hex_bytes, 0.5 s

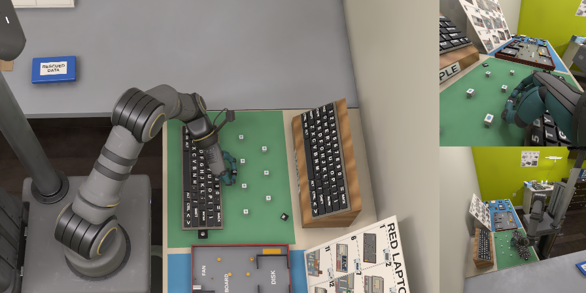R 91 1430 605, 60 80 -4, -7 -1 -100, 5, tips 15 26 90, 15 51 92, 6 37 56. Base. Camera 1443, 3 90 43, 100 -4 0

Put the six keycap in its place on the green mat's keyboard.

81D7F57BA8128197FCFFF800800800800800800800800800800800800
